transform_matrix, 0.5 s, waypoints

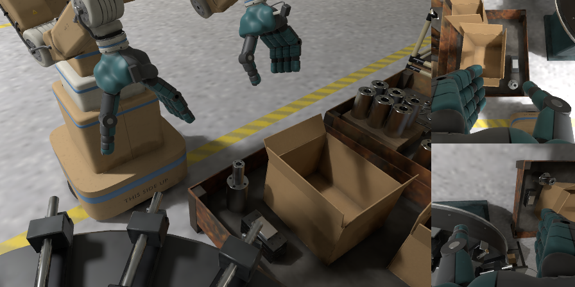R 607 -96 703, 27 8 -96, 1 100 8, 156, tips 0 -96 181, 43 93 184, 14 93 184, -14 93 184, -43 93 184. L 593 313 705, 45 -1 -89, 0 -100 1, 89, tips 0 59 181, 43 -55 184, 14 -55 184, -14 -55 184, -43 -55 184. Camera 1175 -322 1167, -60 45 -66, 60 80 0
right matrix: -0.962 0.010 0.271 0.607 0.032 0.997 0.077 -0.096 -0.269 0.083 -0.959 0.703; gripper: 0.156; thumb: 0.000 -0.096 0.181; index: 0.043 0.093 0.184; middle: 0.014 0.093 0.184; ring: -0.014 0.093 0.184; little: -0.043 0.093 0.184
left matrix: 0.891 -0.001 0.454 0.593 0.002 -1.000 -0.006 0.313 0.454 0.006 -0.891 0.705; gripper: 0.089; thumb: 0.000 0.059 0.181; index: 0.043 -0.055 0.184; middle: 0.014 -0.055 0.184; ring: -0.014 -0.055 0.184; little: -0.043 -0.055 0.184

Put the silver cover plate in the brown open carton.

right matrix: -0.885 -0.002 0.466 0.553 -0.002 1.000 0.001 -0.203 -0.466 0.000 -0.885 0.705
left matrix: 0.914 0.005 0.406 0.743 0.003 -1.000 0.005 0.176 0.406 -0.003 -0.914 0.707; thumb: 0.000 0.059 0.180; index: 0.043 -0.056 0.184; middle: 0.014 -0.056 0.184; ring: -0.014 -0.056 0.184; little: -0.043 -0.056 0.184
